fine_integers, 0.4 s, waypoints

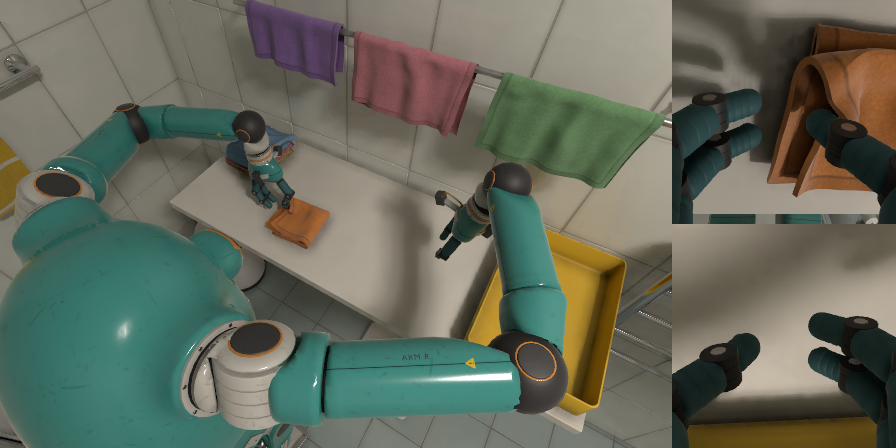R 493 -318 978, -1 26 -97, 100 5 0, 28, tips 0 -23 146, 12 22 147, -12 22 147. L 423 116 903, 1 -15 -99, 21 -97 15, 26, tips 0 22 145, 12 -21 146, -12 -21 147. Base. Camera -14 -412 1667, 48 37 -79, 58 -81 -2
49314,-31818,97789,-20231,-21339,-2690,2790,0,-2289,14562,1152,2219,14653,-1151,2203,14673,42304,11631,90302,29712,3179,-78,2584,0,2203,14534,1152,-2090,14631,-1152,-2093,14669,0,0,0

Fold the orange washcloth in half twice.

49308,-31814,97796,-20232,-21338,-2695,2801,0,-2333,14578,1151,2228,14648,-1152,2213,14668,43617,13846,90280,31242,2295,66,2738,0,2303,14534,1152,-2190,14631,-1152,-2121,14664,-3,-1,0
